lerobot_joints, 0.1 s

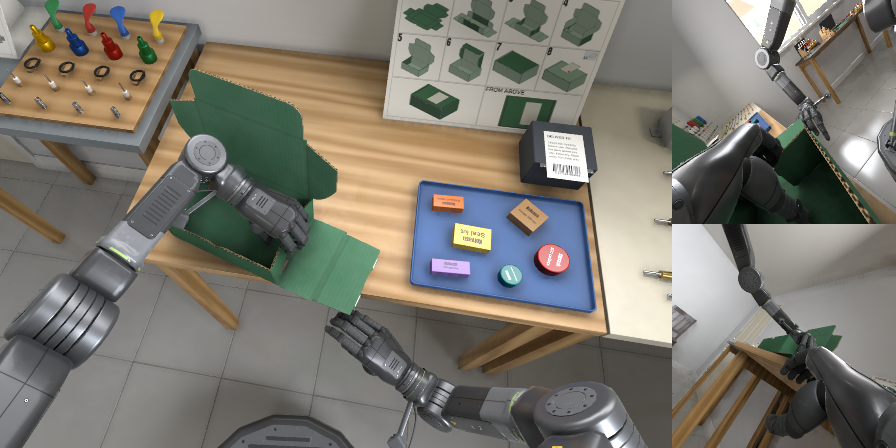R joints 58 43 -133 80 -111 -77 172, 383 -141 720, 51 73 -45, 26 37 89, 60, tips 14 9 125, 21 84 125, 4 85 125, -12 85 121, -28 87 110. L joints 67 0 -50 33 100 -91 -94, 519 -43 834, -15 -29 -94, 43 84 -33, 43, tips 16 11 123, 21 -46 120, 4 -49 121, -11 -46 115, -23 -45 101. Torso joints 270. Base. Camera 213 -151 1528, 46 3 -89, 4 -100 -1
{"right_j1.pos": 58.3, "right_j2.pos": 43.4, "right_j3.pos": -133.2, "right_j4.pos": 80.4, "right_j5.pos": -110.5, "right_j6.pos": -76.5, "right_j7.pos": 171.9, "right_grip.pos": 63, "right_thumb_x.pos": 14.4, "right_thumb_y.pos": 9.2, "right_thumb_z.pos": 124.6, "right_index_x.pos": 21.3, "right_index_y.pos": 83.9, "right_index_z.pos": 125.4, "right_middle_x.pos": 4.1, "right_middle_y.pos": 84.6, "right_middle_z.pos": 125.4, "right_ring_x.pos": -12.4, "right_ring_y.pos": 84.9, "right_ring_z.pos": 121.5, "right_little_x.pos": -27.8, "right_little_y.pos": 87.1, "right_little_z.pos": 109.6, "left_j1.pos": 67.2, "left_j2.pos": 0.1, "left_j3.pos": -49.9, "left_j4.pos": 32.9, "left_j5.pos": 99.7, "left_j6.pos": -90.6, "left_j7.pos": -94.2, "left_grip.pos": 45, "left_thumb_x.pos": 15.8, "left_thumb_y.pos": 10.9, "left_thumb_z.pos": 123.4, "left_index_x.pos": 20.5, "left_index_y.pos": -45.9, "left_index_z.pos": 119.7, "left_middle_x.pos": 4.0, "left_middle_y.pos": -48.7, "left_middle_z.pos": 120.5, "left_ring_x.pos": -10.7, "left_ring_y.pos": -46.1, "left_ring_z.pos": 114.9, "left_little_x.pos": -22.6, "left_little_y.pos": -45.0, "left_little_z.pos": 101.0, "t1.pos": 270.1, "forward.pos": 0.0, "left.pos": 0.0, "turn_left.pos": 0.0}

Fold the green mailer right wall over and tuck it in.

{"right_j1.pos": 57.5, "right_j2.pos": 45.7, "right_j3.pos": -130.1, "right_j4.pos": 83.0, "right_j5.pos": -110.2, "right_j6.pos": -74.3, "right_j7.pos": 170.4, "right_grip.pos": 63, "right_thumb_x.pos": 14.5, "right_thumb_y.pos": 8.5, "right_thumb_z.pos": 124.5, "right_index_x.pos": 21.2, "right_index_y.pos": 84.3, "right_index_z.pos": 125.9, "right_middle_x.pos": 4.1, "right_middle_y.pos": 84.7, "right_middle_z.pos": 125.4, "right_ring_x.pos": -12.3, "right_ring_y.pos": 85.2, "right_ring_z.pos": 121.5, "right_little_x.pos": -27.8, "right_little_y.pos": 87.1, "right_little_z.pos": 109.6, "left_j1.pos": 67.3, "left_j2.pos": 0.2, "left_j3.pos": -51.1, "left_j4.pos": 32.1, "left_j5.pos": 101.4, "left_j6.pos": -90.3, "left_j7.pos": -95.0, "left_grip.pos": 43, "left_thumb_x.pos": 15.0, "left_thumb_y.pos": 12.5, "left_thumb_z.pos": 122.9, "left_index_x.pos": 19.5, "left_index_y.pos": -38.9, "left_index_z.pos": 115.7, "left_middle_x.pos": 4.0, "left_middle_y.pos": -48.5, "left_middle_z.pos": 120.4, "left_ring_x.pos": -10.7, "left_ring_y.pos": -46.0, "left_ring_z.pos": 114.9, "left_little_x.pos": -22.5, "left_little_y.pos": -45.1, "left_little_z.pos": 101.2, "t1.pos": 269.8, "forward.pos": 0.1, "left.pos": 0.0, "turn_left.pos": 0.0}
